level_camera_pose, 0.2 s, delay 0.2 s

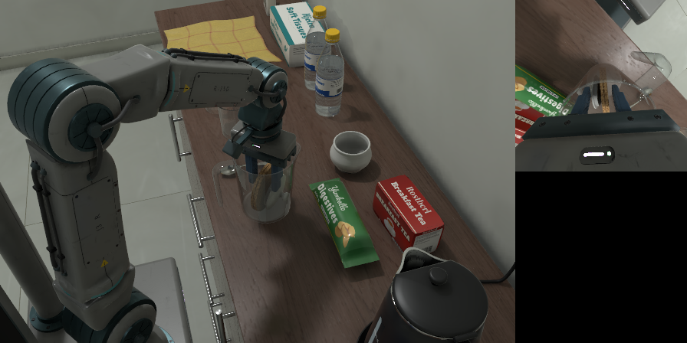R -14 712 710, 0 100 0, -87 0 50, 39. Camera 1621, -3 70 72, 100 4 0
R497678427500600500413500550039

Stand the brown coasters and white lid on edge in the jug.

R497677427500600500413500550039
